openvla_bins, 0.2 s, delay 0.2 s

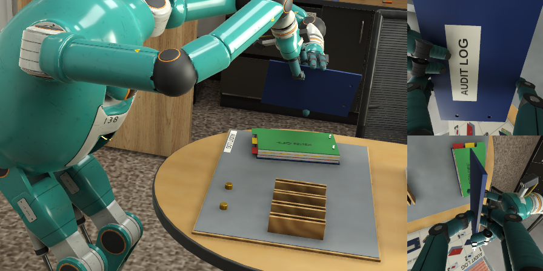R 234 -154 1637, 34 57 75, 7 -80 59, 3, tips 0 -9 145, 12 11 146, -12 10 146. L 267 -114 1677, -11 74 -67, -7 66 74, 126, tips 0 79 143, 12 -80 143, -12 -79 143. Base. Camera 1521, 6 -91 -40

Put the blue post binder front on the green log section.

121 121 119 128 128 128 56 128 123 128 128 131 128 128 131 128 128 128 128 128 128 128 255 128 128 128 128 128 128 128 128 128 128 128 128
